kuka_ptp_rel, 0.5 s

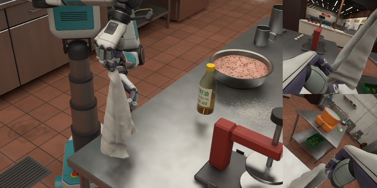R joints 103 -17 -89 46 64 -103 98, 592 148 364, -1 0 -100, 76 -64 0, 0, tips 16 46 119, 21 59 122, 4 57 122, -12 53 120, -28 56 107. L joints 0 12 -14 125 -20 -66 99, 518 168 150, 71 -41 -57, -50 -87 0, 30, tips 15 -25 122, 21 -70 123, 4 -70 123, -13 -71 120, -27 -72 107. Torso joints 505. Camera 1591 122 914, -83 10 -55, 11 99 1

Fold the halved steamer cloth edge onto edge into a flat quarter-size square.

L: PTP_REL {A1 1.92, A2 1.92, A3 -2.68, A4 -2.74, A5 -0.83, A6 0.25, A7 3.82}
L: GRIP(30.3)
L: SET_middle({middle_x 0.0, middle_y -1.2, middle_z 0.1})
